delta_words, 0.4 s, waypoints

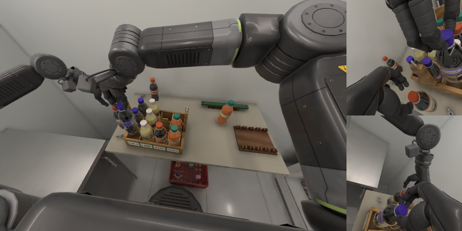R -187 293 294, 0 100 1, -87 0 50, 20, tips 15 29 124, 24 63 125, 6 63 125, -10 43 56, -22 42 51. L -280 366 390, 1 100 0, -77 0 -64, 34, tips 15 -22 124, 24 -71 126, 6 -71 126, -10 -41 66, -22 -39 60. Head 7 50. Camera 1484, 0 77 64, 100 0 0

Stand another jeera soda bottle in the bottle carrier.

R right 3 down 45 tipaway 0 close 15t501518494i498492497m499492497r500500500l500500500 L down 1 open 1t500501500i500501500m500499500r500500499l500500500
